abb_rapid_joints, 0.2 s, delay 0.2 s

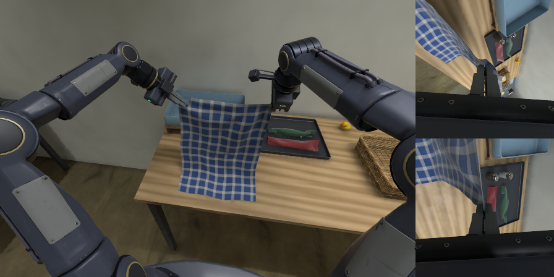R joints -25 28 -6 70 -26 67 -67, 590 -132 359, 42 -1 -91, 91 0 42, 2. L joints 30 31 48 69 -10 69 70, 582 177 353, 29 -58 -76, 79 -31 53, 2. Torso joints 568. Base. Head 8 45. Camera 54 12 725, 70 10 -71, 14 -99 0
T_ROB_R: MoveAbsJ [-25.4,27.6,-6.3,69.8,-25.9,66.6,-66.9], vmax, fine, tool0;
T_ROB_R: g_MoveTo 1.9;
T_ROB_L: MoveAbsJ [29.6,31.3,48.4,68.9,-10.2,68.5,70.1], vmax, fine, tool0;
T_ROB_L: g_MoveTo 1.8;
Set_torso [568.3];
Set_base [0.0,0.0,0.0];
Set_head [8.1,45.0];

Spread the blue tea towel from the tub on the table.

T_ROB_R: MoveAbsJ [-22.6,33.0,-6.2,65.8,-25.1,63.8,-68.6], vmax, fine, tool0;
T_ROB_R: g_MoveTo 0.5;
T_ROB_L: MoveAbsJ [27.3,37.7,47.8,64.2,-14.3,67.8,70.0], vmax, fine, tool0;
T_ROB_L: g_MoveTo 0.0;
Set_torso [569.2];
